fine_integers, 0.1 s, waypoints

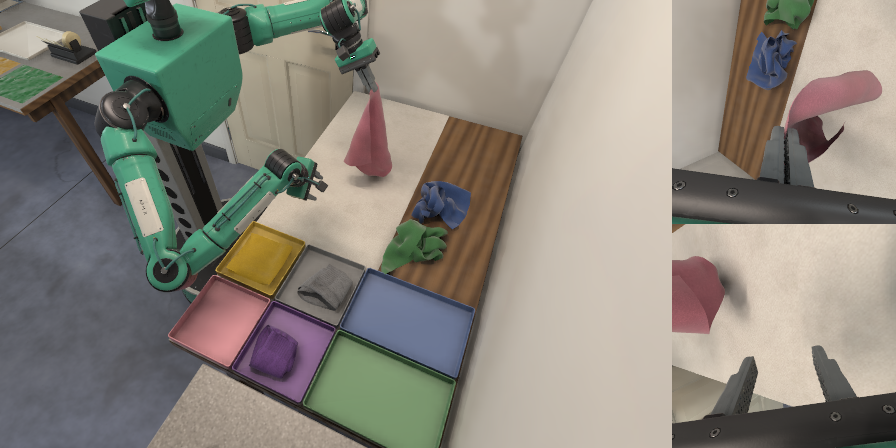R 500 -39 135, 13 54 -83, 8 -84 -54, 56. L 572 196 357, 53 0 -85, -84 -10 -53, 2. Base. Camera 907 -759 1013, -26 56 -79, 90 43 0
49971,-3915,13523,-25606,-577,-1927,5603,57218,19645,35739,-20037,18186,-5716,228,0,0,0

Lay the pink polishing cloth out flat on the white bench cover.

48893,-486,14036,-25751,-1232,-4174,5603,57295,19725,35679,-20184,18142,-5655,391,-10,-12,2
